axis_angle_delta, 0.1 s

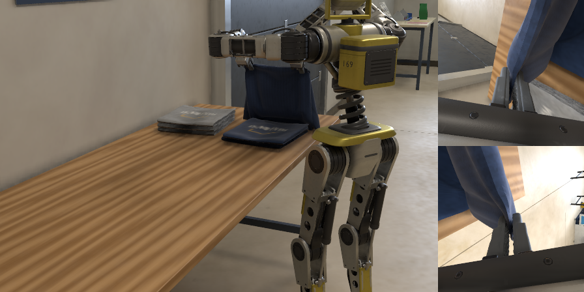R 434 -128 1085, 46 -57 -68, 40 -55 73, 8. L 618 5 1085, 41 -62 -67, -39 55 -74, 7. Base. Camera -1417 1364 1457, 83 -48 -29, -51 -86 -1

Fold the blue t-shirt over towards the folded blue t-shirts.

right position: -0.7 1.2 -1.1; rotation: 0.82 0.57 -0.01 1.6; gripper: 0.8
left position: -0.7 1.2 -1.1; rotation: 0.79 0.61 0.01 1.5; gripper: 0.4
base: 0.0 0.0 0.0
